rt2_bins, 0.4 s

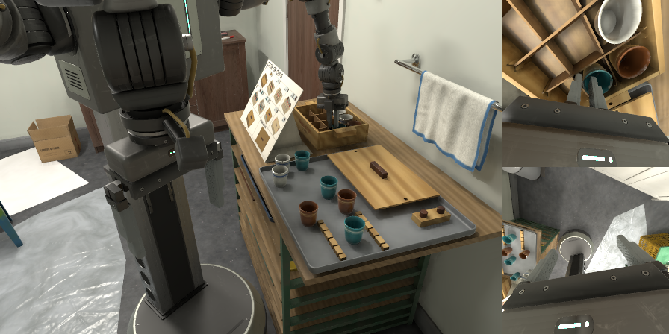R 544 -275 430, 0 0 -100, 0 -100 0, 110. L 149 693 75, 10 2 -100, 97 23 10, 15. Base. Camera 863 -449 718, -62 58 -53, 71 70 -7

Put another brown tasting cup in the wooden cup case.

0 128 128 128 128 128 128 0 129 128 152 128 128 128 221 128 128 128
